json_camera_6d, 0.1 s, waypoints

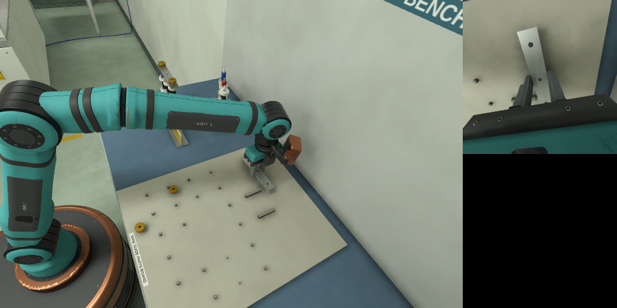R 89 54 840, -10 65 75, 85 -34 41, 28. Base. Camera 701, 10 -65 -75
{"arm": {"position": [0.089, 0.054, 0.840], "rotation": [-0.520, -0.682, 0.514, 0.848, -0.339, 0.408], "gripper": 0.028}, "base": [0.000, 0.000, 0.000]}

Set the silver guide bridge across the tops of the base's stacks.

{"arm": {"position": [0.072, -0.042, 0.809], "rotation": [-0.412, -0.719, 0.560, 0.905, -0.253, 0.340], "gripper": 0.000}, "base": [0.000, 0.000, -0.001]}
